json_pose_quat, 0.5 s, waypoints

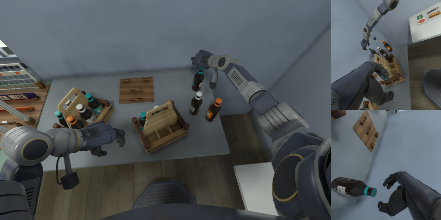R 726 -269 224, 62 -33 -71, 46 89 0, 45, tips 15 17 124, 24 77 125, 6 76 125, -10 40 66, -21 39 59. L 272 152 333, 0 0 -100, -53 85 0, 42, tips 15 -18 124, 24 -75 125, 6 -75 125, -10 -41 66, -21 -40 60. Base. Head -6 60. Camera 99 -7 855, 49 -5 -87, -10 -99 0
{"right": {"position": [0.726, -0.269, 0.224], "rotation": [0.370, 0.220, 0.898, -0.092], "gripper": 0.045, "thumb": [0.015, 0.017, 0.124], "index": [0.024, 0.077, 0.125], "middle": [0.006, 0.076, 0.125], "ring": [-0.010, 0.040, 0.066], "little": [-0.021, 0.039, 0.059]}, "left": {"position": [0.272, 0.152, 0.333], "rotation": [0.002, 0.276, -0.961, -0.001], "gripper": 0.042, "thumb": [0.015, -0.018, 0.124], "index": [0.024, -0.075, 0.125], "middle": [0.006, -0.075, 0.125], "ring": [-0.010, -0.041, 0.066], "little": [-0.021, -0.040, 0.060]}, "base": [0.000, 0.000, 0.000], "head": [-0.100, 1.050]}

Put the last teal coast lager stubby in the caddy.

{"right": {"position": [0.726, -0.270, 0.176], "rotation": [0.369, 0.224, 0.897, -0.093], "gripper": 0.046, "thumb": [0.015, 0.016, 0.124], "middle": [0.006, 0.077, 0.125], "ring": [-0.010, 0.041, 0.065]}, "left": {"thumb": [0.016, -0.018, 0.124], "index": [0.024, -0.076, 0.126], "ring": [-0.010, -0.041, 0.065]}, "head": [-0.102, 1.049]}
